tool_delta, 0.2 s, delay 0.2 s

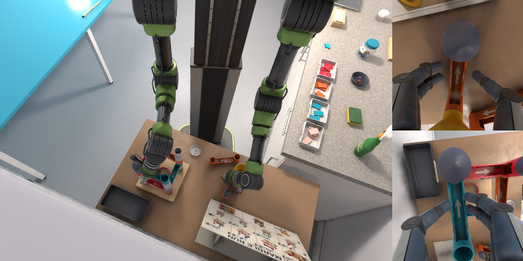R -173 1017 306, -18 97 14, 40 -5 92, 21, tips 0 -19 144, 12 19 146, -12 19 146. L 213 1233 306, 5 100 -3, -80 5 60, 49, tips 0 33 145, 12 -32 147, -12 -32 147. Base. Camera 2065, 2 89 45, 100 -3 0

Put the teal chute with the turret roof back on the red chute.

R503500490500500500508t500496500i500504500m500504500 L500500503500501499474t500483498i500515498m500516498
